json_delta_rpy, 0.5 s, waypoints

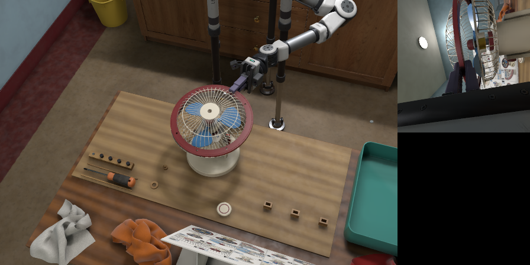R 715 -117 225, 77 -61 15, 12 -10 -99, 8. Base. Camera 1592 -174 1297, -56 -5 -83, 4 100 -8

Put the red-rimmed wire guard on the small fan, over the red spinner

{"arm": {"position": {"x": -2.9, "y": 2.4, "z": 0.1}, "rotation": {"roll": -0.1, "pitch": -0.1, "yaw": 0.0}, "grip": 0.00}, "base": {"forward": -0.1, "left": -0.1, "turn_left": 0.0}}
